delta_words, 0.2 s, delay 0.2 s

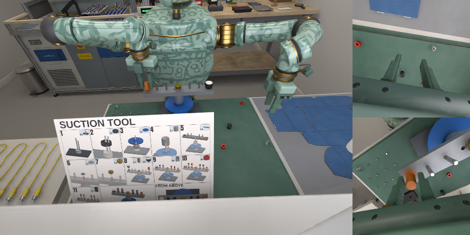R -141 394 609, 3 100 -1, 96 -3 -26, 28. L 336 432 491, 0 100 -1, -6 -1 -100, 39. Base. Camera 577, -3 70 72, 100 5 0

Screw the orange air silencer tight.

R away 1 tipnear 1 ccw 47 tipleft 1 close 28 L right 0
